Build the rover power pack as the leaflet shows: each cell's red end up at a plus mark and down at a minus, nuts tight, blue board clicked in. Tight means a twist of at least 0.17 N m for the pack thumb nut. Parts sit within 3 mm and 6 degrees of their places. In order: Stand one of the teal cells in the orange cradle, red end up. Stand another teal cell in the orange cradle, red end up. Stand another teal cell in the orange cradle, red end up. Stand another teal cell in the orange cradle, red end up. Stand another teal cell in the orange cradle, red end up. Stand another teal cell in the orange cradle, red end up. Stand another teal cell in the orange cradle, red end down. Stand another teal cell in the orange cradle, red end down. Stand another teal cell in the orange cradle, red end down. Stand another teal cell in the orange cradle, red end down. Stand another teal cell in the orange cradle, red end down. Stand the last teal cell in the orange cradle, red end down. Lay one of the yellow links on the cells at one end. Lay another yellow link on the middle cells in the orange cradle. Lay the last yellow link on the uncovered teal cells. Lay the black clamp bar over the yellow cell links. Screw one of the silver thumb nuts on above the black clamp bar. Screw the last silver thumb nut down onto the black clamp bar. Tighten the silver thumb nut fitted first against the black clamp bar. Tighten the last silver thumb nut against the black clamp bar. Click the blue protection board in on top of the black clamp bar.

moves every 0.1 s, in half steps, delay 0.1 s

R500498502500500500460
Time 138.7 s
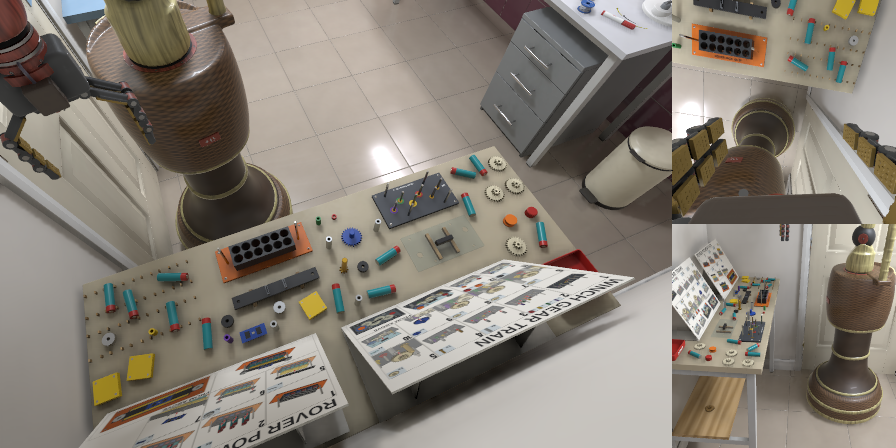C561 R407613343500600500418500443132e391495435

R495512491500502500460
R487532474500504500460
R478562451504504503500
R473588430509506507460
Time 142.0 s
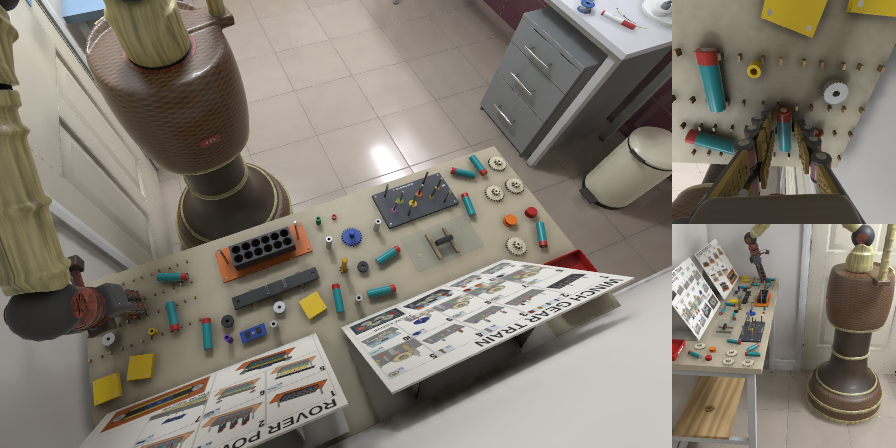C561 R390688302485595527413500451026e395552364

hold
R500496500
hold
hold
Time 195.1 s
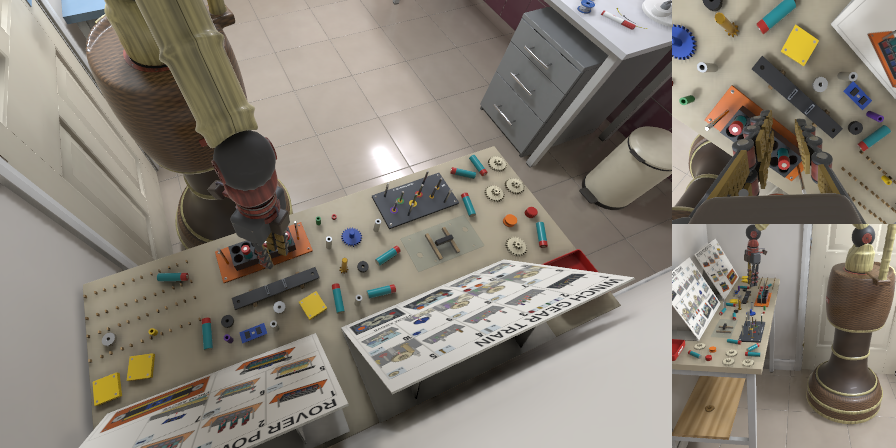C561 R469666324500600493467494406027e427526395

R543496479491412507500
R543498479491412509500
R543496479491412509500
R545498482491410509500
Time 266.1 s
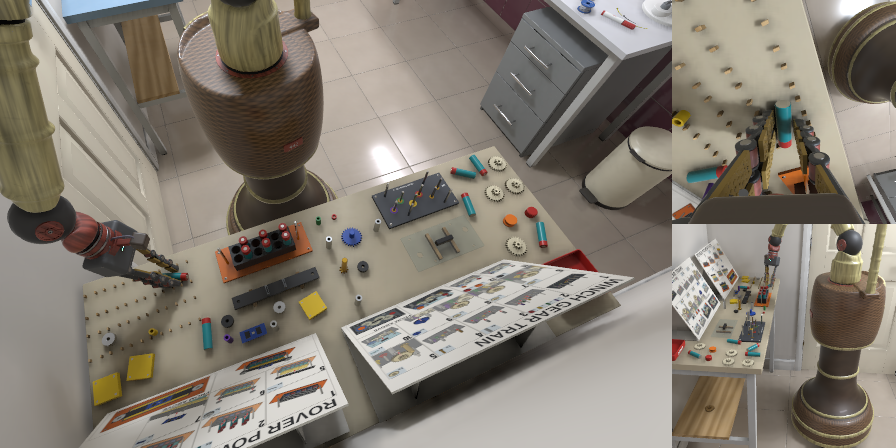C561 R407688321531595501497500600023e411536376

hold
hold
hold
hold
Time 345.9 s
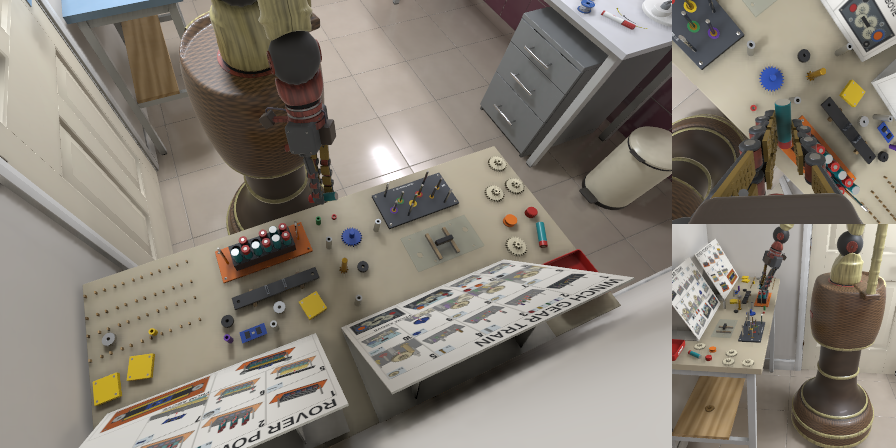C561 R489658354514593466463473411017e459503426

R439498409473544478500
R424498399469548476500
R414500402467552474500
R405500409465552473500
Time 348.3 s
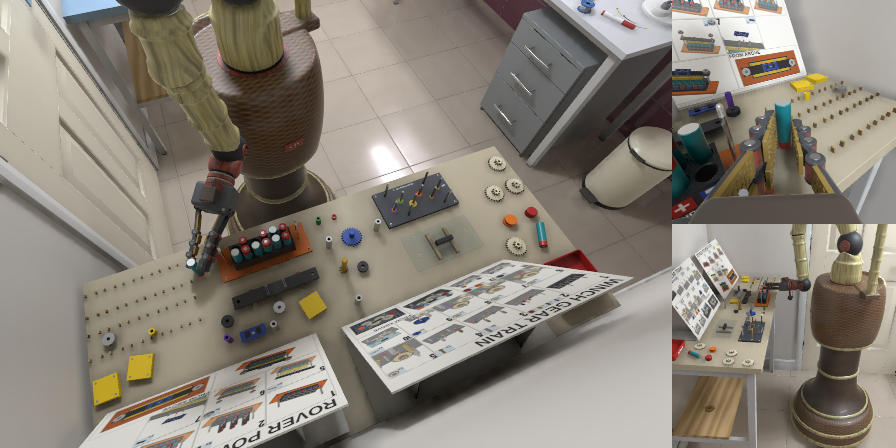C561 R423685327482524405402500519017e434564383

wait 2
R500500502
R500504502
R500506502
R502506502
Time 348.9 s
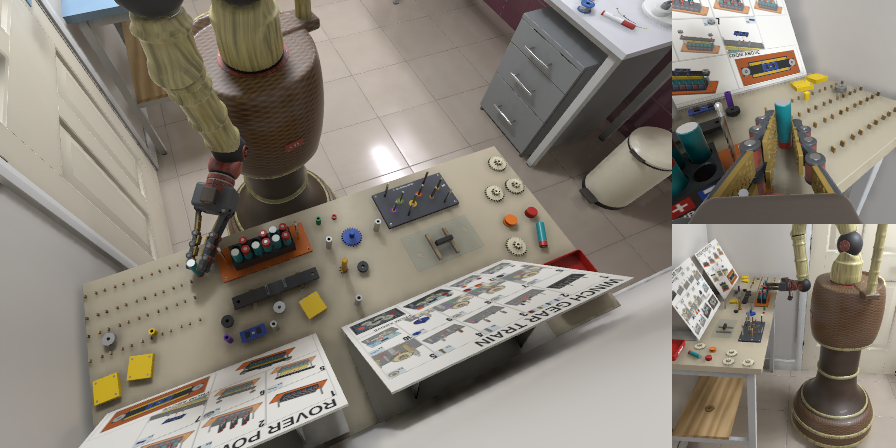C561 R423685327482524405402500518017e434565383

R502506502
R499506504
R499496504
hold
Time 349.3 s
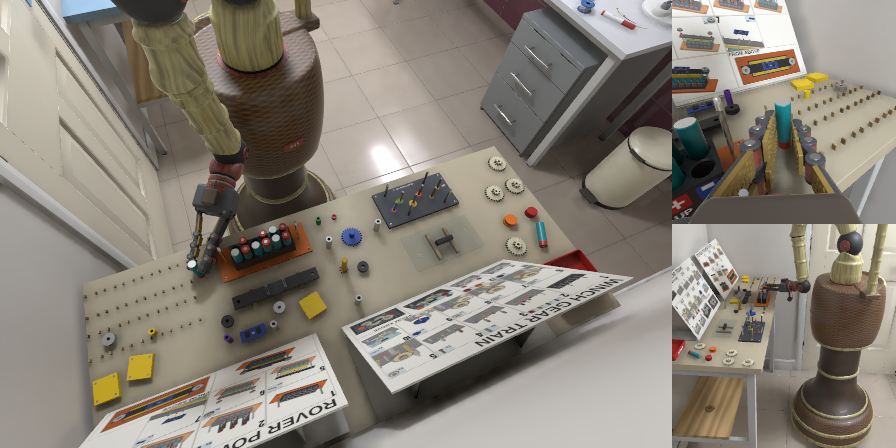C561 R423687327482523404402500518017e434566383

hold
hold
R502496502
hold
R500496502500500500514
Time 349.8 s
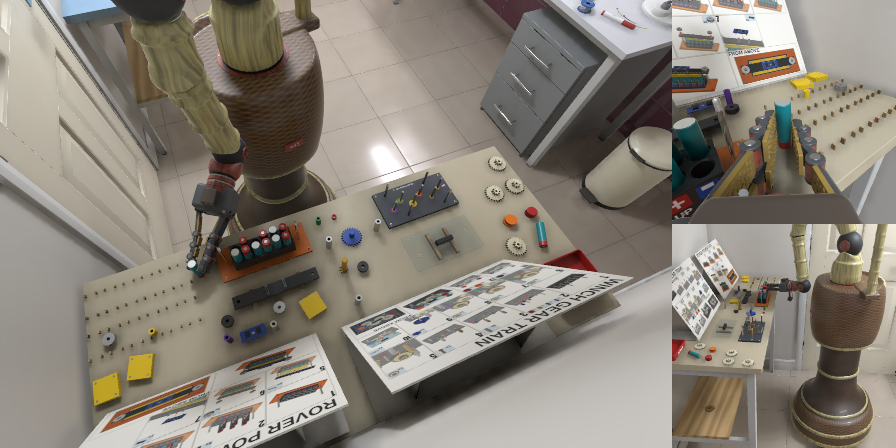C561 R423686327482524405402500518017e434566383

hold
hold
hold
hold
hold
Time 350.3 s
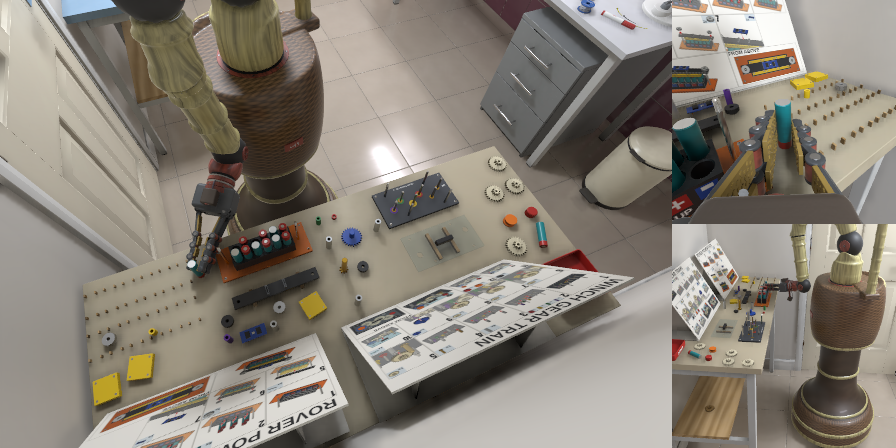C561 R423686327482524405402500518017e434566383

hold
hold
hold
hold
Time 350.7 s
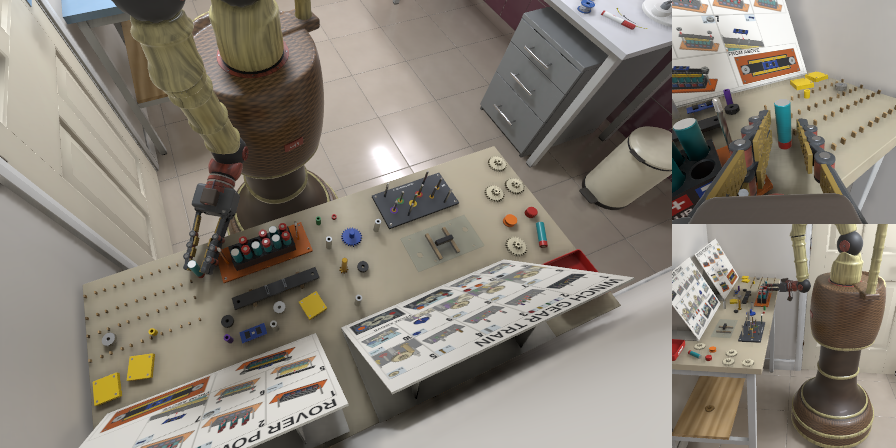C561 R423686327482524405402500518031e434566383

R502494502506500499500
R502488502521500497500
R502480500533500494500
R500476500543500492500
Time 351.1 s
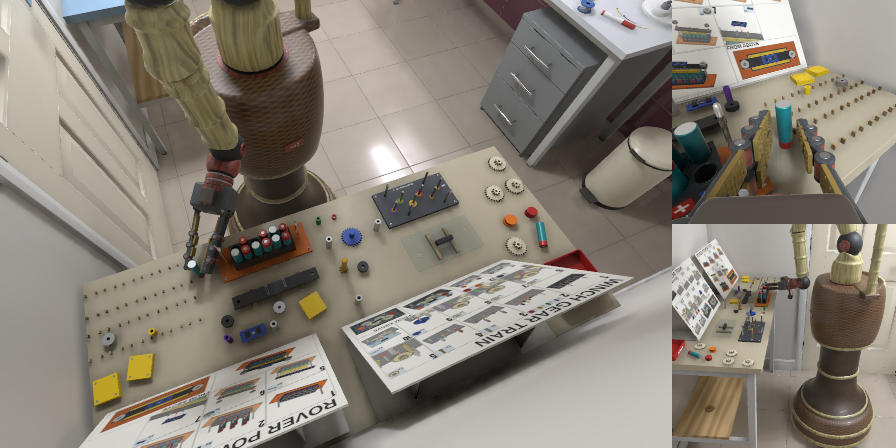C561 R423685327483533407402500518031e434561384

R500476500552500491500
R500474498558500489500
R500476498562500490500
R499476496564500488500
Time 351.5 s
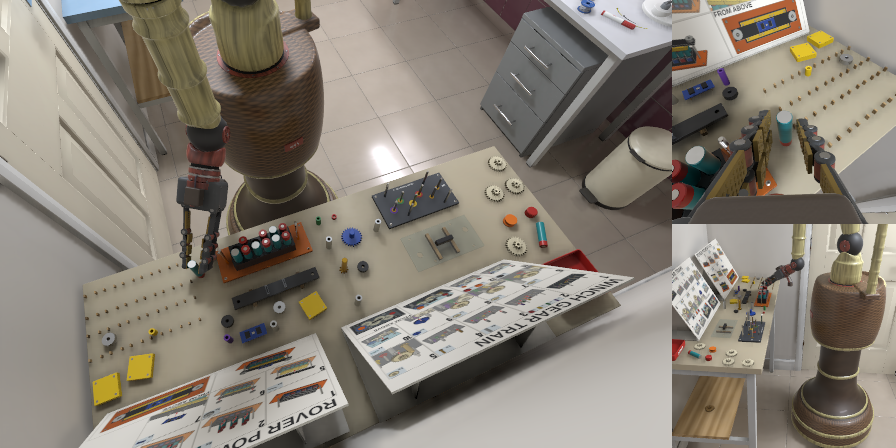C561 R423681326486570429402500518031e436530394

R500480498558500489500
R500484498539500493500
R500492500523500495500
R500494500515500496500
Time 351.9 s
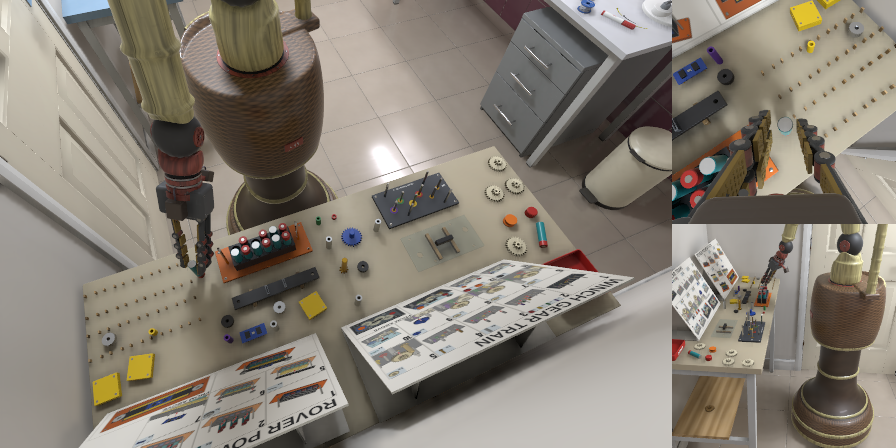C561 R424678326491588453402500518031e437520397

R498492500512500498500
R498494500512500498500
R500494500512500498500
R500492498514500498500
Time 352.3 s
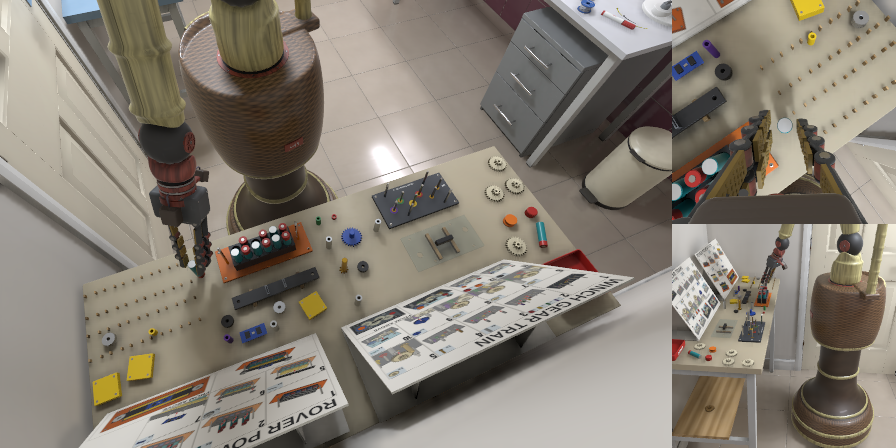C561 R423678325493592461402500518031e436519397

R500492500514500498500
R500492498512500498500
R502490498510500497500
R500492498510500497500
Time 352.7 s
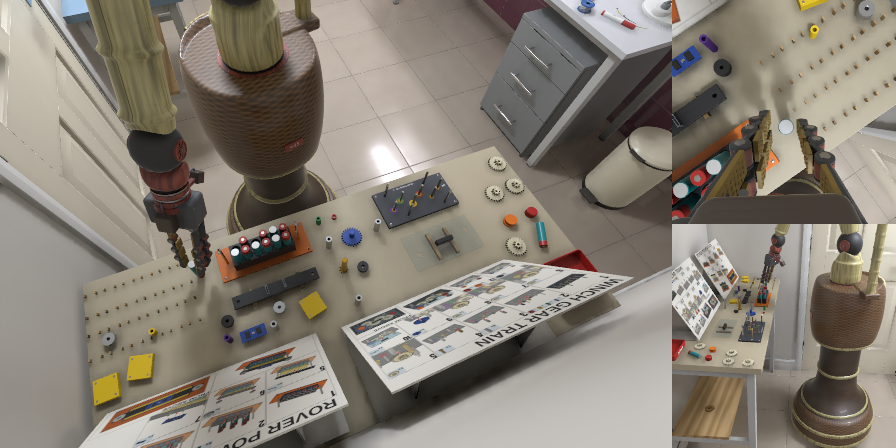C561 R424677324495595471402500518031e436518395

R497498504510500499500
R495502505510502499500
R498498502510502499500
R500496500510500497500
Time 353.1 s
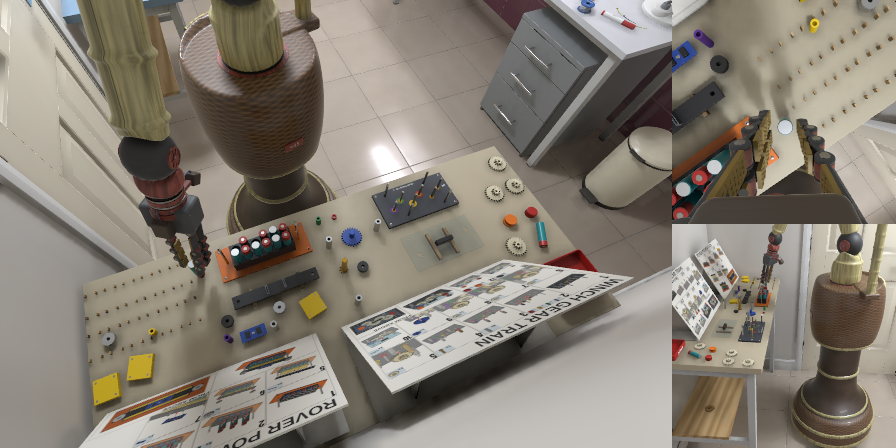C561 R423677324495597477402500519031e436519393

R502496502510500497500
R500494502510500497500
R500494500510500497500
R500496500519500496500
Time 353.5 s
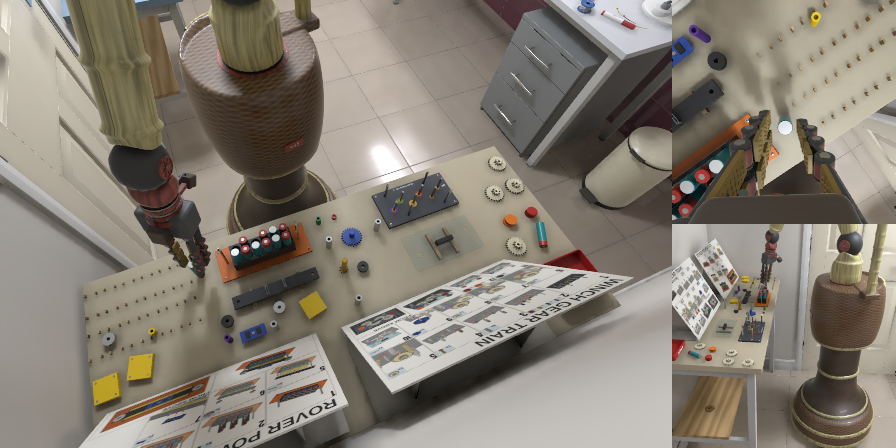C561 R423676324497599485402500519031e435519391

R500496498527500495500
R499494496523500497500
hold
hold
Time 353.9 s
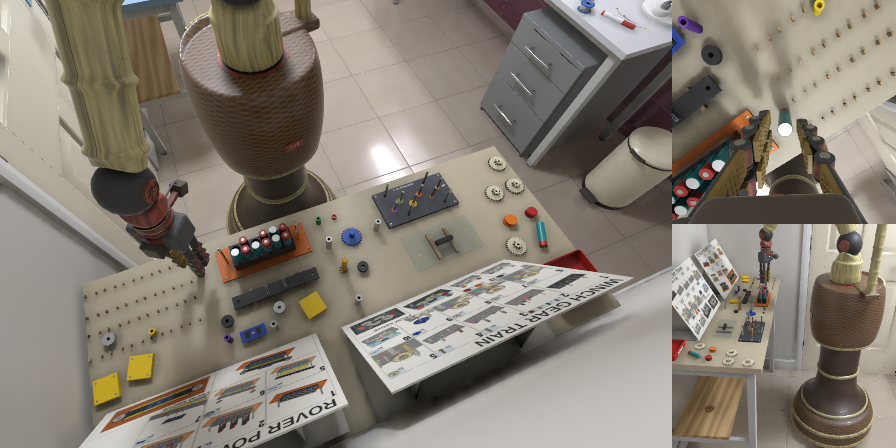C561 R423676323500600500402500518031e435522386

R501496506500500500500
R501496504
R500498502500500500469
hold
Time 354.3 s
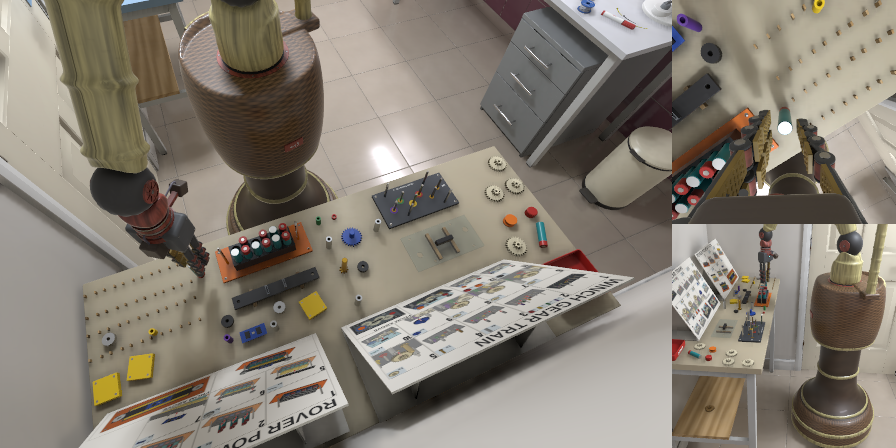C561 R423676323500600500402500518031e435523386

hold
hold
hold
hold
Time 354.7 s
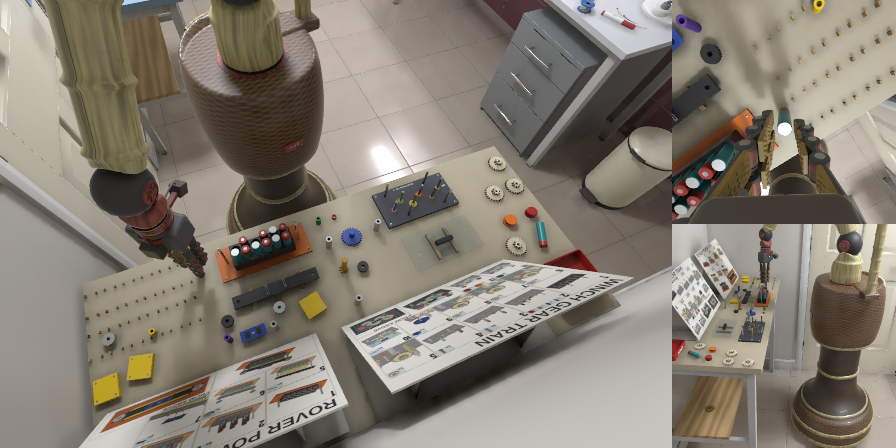C561 R423676323500600500402500519017e434523386

R502496502
hold
R502494502
R499474504
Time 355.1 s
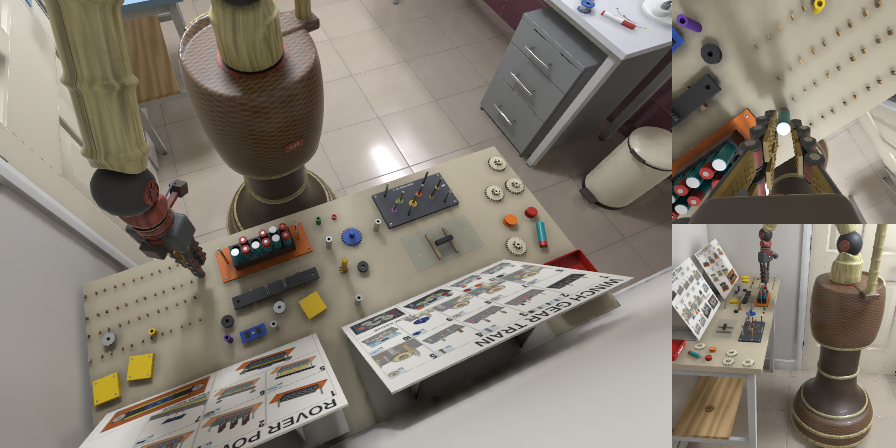C561 R423676323500600500402500518016e435522386

R499444504
R499408504500494500500
R503386504500486500500
R517394510500480500500
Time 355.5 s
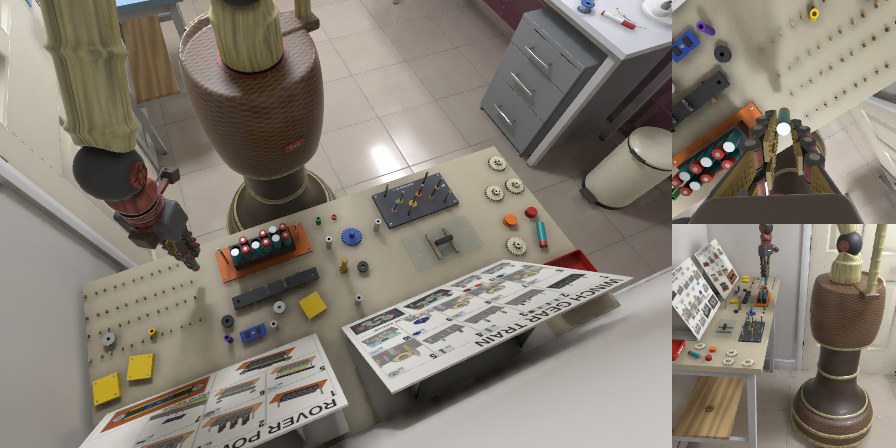C561 R423660324500600499401500514016e436514395

R538420521502476500500
R570456535502466500500
R598480549502456500500
R610498557500452500500
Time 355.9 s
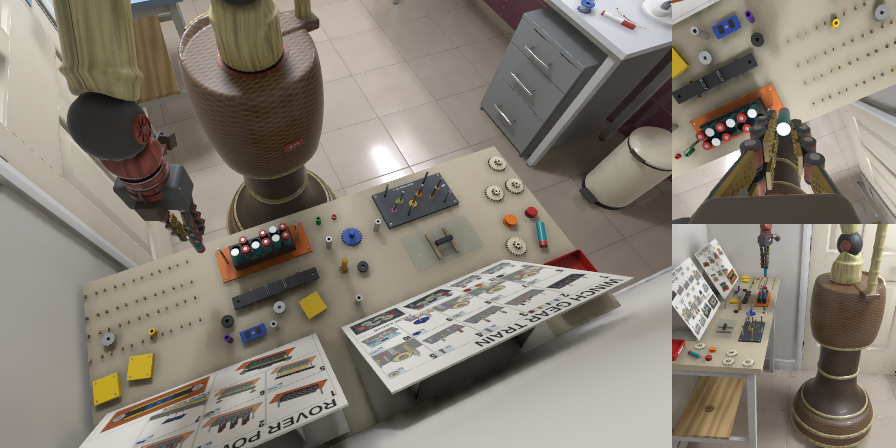C561 R436650330499600500400499491016e443506405

R604506556500454498500
R579530545501464496500
R551556529503474496500
R524572513502486498500
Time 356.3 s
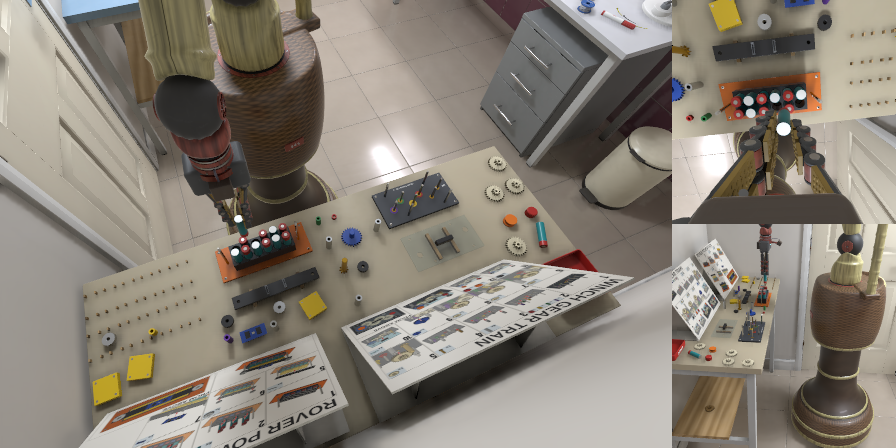C561 R452654339499600500406499467016e449505409

R506568503500494498500
R500544502
R499516504
hold
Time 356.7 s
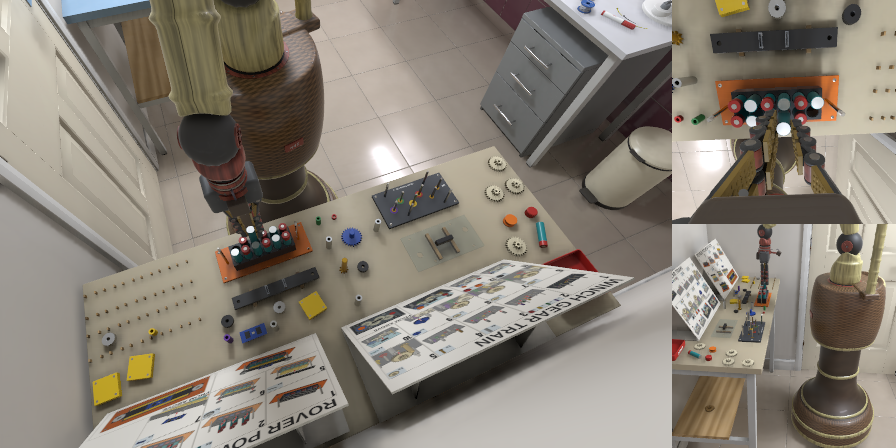C561 R454666339500600501407500462016e450511401

hold
R500496502
hold
R500498502
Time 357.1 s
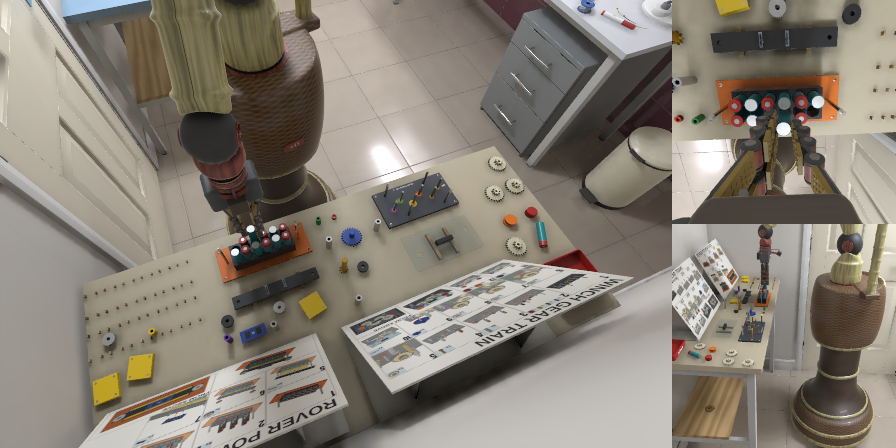C561 R454666339500600500407500462016e450511401

R499500504
R499502504
R500504502
R500506502
